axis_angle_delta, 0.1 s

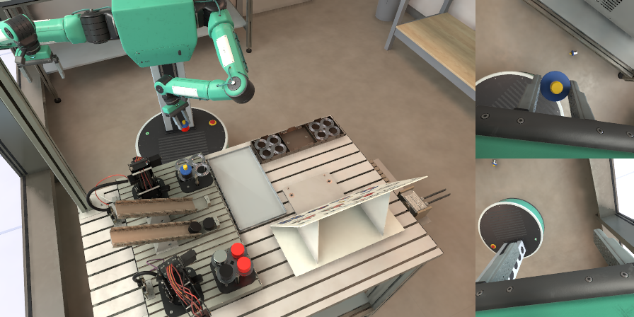R 295 -449 1059, -1 -1 -100, 0 -100 1, 110. L 320 34 710, 35 24 -91, 57 -82 0, 40. Base. Camera 1523 53 1926, -61 12 -78, 21 98 -1

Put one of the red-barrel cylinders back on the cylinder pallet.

right position: 0.0 0.0 0.0
left position: 2.1 0.1 5.3; rotation: 0.17 0.12 0.98 1.6; gripper: 2.8
base: 0.0 0.0 0.0
